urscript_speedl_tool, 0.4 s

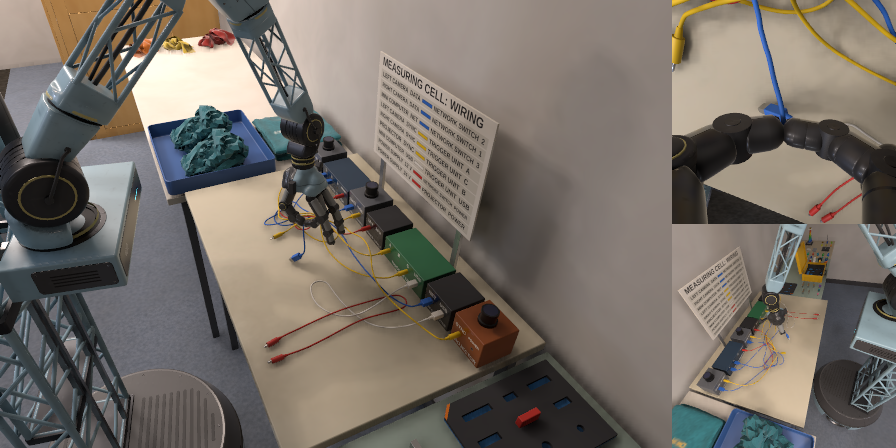R -78 803 1020, 0 99 -13, 89 -6 -45, 0, tips 0 -12 159, 30 95 176, 0 8 161, -30 95 177. Base. Camera 909, 1 62 79, 100 -1 0

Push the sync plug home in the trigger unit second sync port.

speedl(in_tool([-0.008, 0.041, 0.078, -0.11, 0.12, -0.09]), a=5)
rq_move(254)
set_thumb([0.000, 0.000, 0.000])
set_index([0.000, 0.000, 0.000])
set_middle([0.000, 0.000, 0.000])
set_ring([0.000, 0.000, 0.000])
set_base([0.000, 0.000, 0.000])
